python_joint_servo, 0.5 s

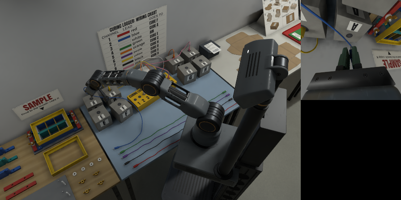R joints 4 60 53 -4 38 8, 763 -53 180, 49 -7 -87, 15 99 0, 10. Torso joints 549. Base. Camera 79 667 1242, 24 -57 -78, -94 -34 -4
arm.servo_j([0.063, 1.043, 0.923, -0.071, 0.662, 0.131])
arm.gripper.move(0.010)
torso.move(0.549)
base.move(0.000, 0.000, 0.000)

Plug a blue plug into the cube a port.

arm.servo_j([0.066, 1.129, 0.859, -0.075, 0.638, 0.131])
arm.gripper.move(0.000)
